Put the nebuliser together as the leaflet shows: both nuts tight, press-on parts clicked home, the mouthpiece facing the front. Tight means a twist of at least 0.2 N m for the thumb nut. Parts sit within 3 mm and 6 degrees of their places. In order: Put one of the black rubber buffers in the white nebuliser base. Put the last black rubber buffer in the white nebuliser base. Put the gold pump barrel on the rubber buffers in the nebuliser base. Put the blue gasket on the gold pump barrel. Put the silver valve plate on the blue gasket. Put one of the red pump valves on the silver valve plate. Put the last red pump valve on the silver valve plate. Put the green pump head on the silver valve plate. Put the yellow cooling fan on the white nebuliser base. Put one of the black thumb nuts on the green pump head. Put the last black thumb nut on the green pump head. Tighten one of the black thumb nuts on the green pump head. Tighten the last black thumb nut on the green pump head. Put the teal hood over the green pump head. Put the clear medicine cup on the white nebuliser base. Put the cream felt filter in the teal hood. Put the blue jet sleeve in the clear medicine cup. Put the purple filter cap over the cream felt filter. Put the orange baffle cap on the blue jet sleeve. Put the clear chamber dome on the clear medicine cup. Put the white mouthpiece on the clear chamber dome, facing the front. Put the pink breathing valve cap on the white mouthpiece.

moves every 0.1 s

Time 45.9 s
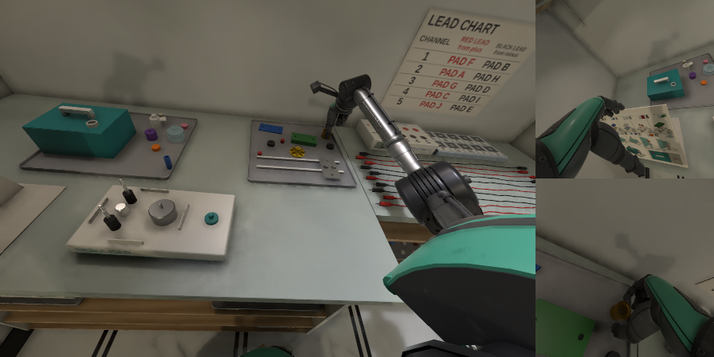C542 R564588415500600500524500597031t515515625i515578625m506543575r490540566l478539559e581554311 L373503298500600500550500413096t515512623i521394624m504394625r487393622l472396602e385507211 E469533

hold
Rt500505500i500495500
Rt500505500i500495500
Rt500504500i500495500
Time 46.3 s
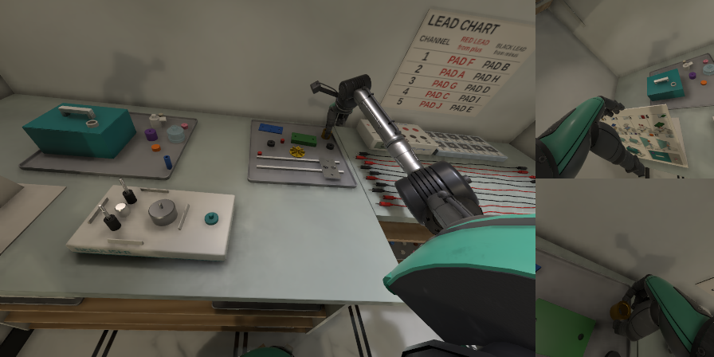C542 R564588415500600500524500597021t515522625i515572625m506543575r490540566l478539559e581554311 L373503298500600500550500413096t515512623i521394624m504394625r487393622l472396602e385507211 E469533

Rt500505500i500495500
Rt500505500i500495500
Rt500505500i500499500
Rt500504499i500495499m500500499r500500499
